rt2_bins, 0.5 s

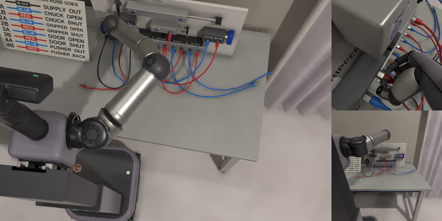R 577 -176 979, 50 37 -79, -6 -89 -45, 2, tips 13 28 90, 15 48 92, 6 38 52, -8 36 47. Base. Camera -178 -425 2281, 30 4 -95, 9 -100 -2

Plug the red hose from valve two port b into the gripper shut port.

0 120 126 128 125 123 128 240 124 112 136 126 142 136 128 128 128 128 128 128 128 128 128
